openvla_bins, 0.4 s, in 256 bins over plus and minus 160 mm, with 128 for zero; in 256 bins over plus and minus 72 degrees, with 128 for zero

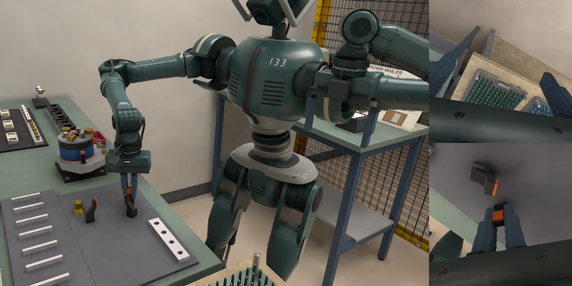R -231 137 945, -6 92 38, -100 -4 -8, 11. L 249 -21 713, -6 92 38, 76 29 -58, 110. Base. Camera 536, 6 -92 -38

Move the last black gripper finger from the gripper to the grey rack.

128 129 129 128 128 128 89 128 128 128 128 128 128 255 128 128 128
